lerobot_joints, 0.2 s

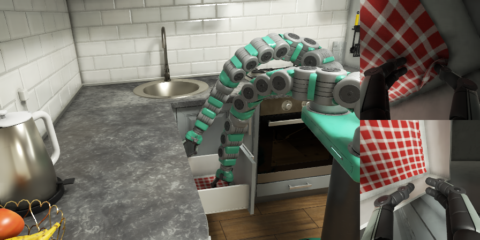R joints 48 21 -36 19 128 6 -101, 744 -283 593, 52 11 -85, 85 7 52, 22, tips 0 -20 146, 12 19 146, -12 19 147. L joints -36 30 -4 17 155 -7 -145, 546 -156 426, 15 7 -99, -84 54 -8, 55, tips 0 38 144, 12 -35 146, -12 -34 146. Camera 598 1085 1324, 11 -93 -36, -99 -9 -6
{"right_j1.pos": 47.6, "right_j2.pos": 21.5, "right_j3.pos": -36.1, "right_j4.pos": 19.4, "right_j5.pos": 127.6, "right_j6.pos": 6.3, "right_j7.pos": -101.0, "right_grip.pos": 18, "right_thumb_x.pos": 0.0, "right_thumb_y.pos": -20.3, "right_thumb_z.pos": 145.9, "right_index_x.pos": 11.5, "right_index_y.pos": 19.3, "right_index_z.pos": 146.4, "right_middle_x.pos": -11.5, "right_middle_y.pos": 19.1, "right_middle_z.pos": 146.7, "left_j1.pos": -35.7, "left_j2.pos": 29.8, "left_j3.pos": -4.3, "left_j4.pos": 17.0, "left_j5.pos": 155.1, "left_j6.pos": -7.2, "left_j7.pos": -144.8, "left_grip.pos": 44, "left_thumb_x.pos": 0.0, "left_thumb_y.pos": 37.6, "left_thumb_z.pos": 144.4, "left_index_x.pos": 11.5, "left_index_y.pos": -35.2, "left_index_z.pos": 146.2, "left_middle_x.pos": -11.5, "left_middle_y.pos": -34.4, "left_middle_z.pos": 146.4}

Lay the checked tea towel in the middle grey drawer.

{"right_j1.pos": 47.6, "right_j2.pos": 21.5, "right_j3.pos": -36.1, "right_j4.pos": 19.4, "right_j5.pos": 127.6, "right_j6.pos": 6.3, "right_j7.pos": -101.0, "right_grip.pos": 18, "right_thumb_x.pos": 0.0, "right_thumb_y.pos": -20.2, "right_thumb_z.pos": 146.0, "right_index_x.pos": 11.5, "right_index_y.pos": 19.8, "right_index_z.pos": 146.3, "right_middle_x.pos": -11.5, "right_middle_y.pos": 19.7, "right_middle_z.pos": 146.8, "left_j1.pos": -35.4, "left_j2.pos": 29.9, "left_j3.pos": -4.4, "left_j4.pos": 16.9, "left_j5.pos": 156.9, "left_j6.pos": -7.4, "left_j7.pos": -146.2, "left_grip.pos": 50, "left_thumb_x.pos": 0.0, "left_thumb_y.pos": 45.5, "left_thumb_z.pos": 144.4, "left_index_x.pos": 11.5, "left_index_y.pos": -36.1, "left_index_z.pos": 146.0, "left_middle_x.pos": -11.5, "left_middle_y.pos": -35.4, "left_middle_z.pos": 146.6}
